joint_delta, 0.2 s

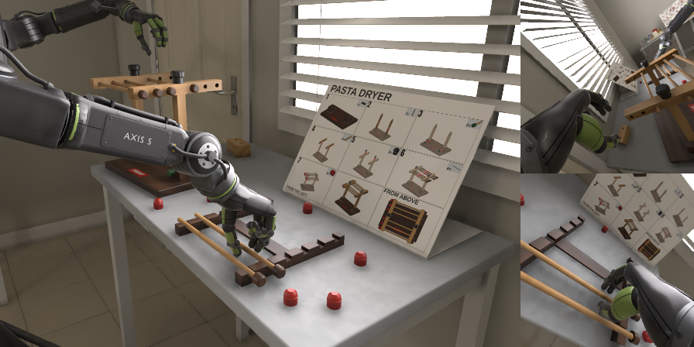R joints 72 75 -95 94 77 -31 10, 493 -408 25, 0 0 -100, 97 25 0, 22, tips 15 28 125, 23 65 125, 6 65 125, -10 40 66, -22 39 60. L joints 98 82 -80 90 137 -64 -50, 472 354 338, 24 -35 -91, -52 75 -42, 46, tips 15 -16 124, 23 -77 125, 6 -77 125, -10 -40 66, -21 -39 59. Torso joints 471. Base. Camera 257 -1054 401, 35 88 -33, 93 -37 0

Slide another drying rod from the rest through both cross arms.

R500500500500500500500493t500504500i499498500m499497500l501500500 L500500500500500500500501t500499500i500500500m500501500r500500500l501500499 B500500500
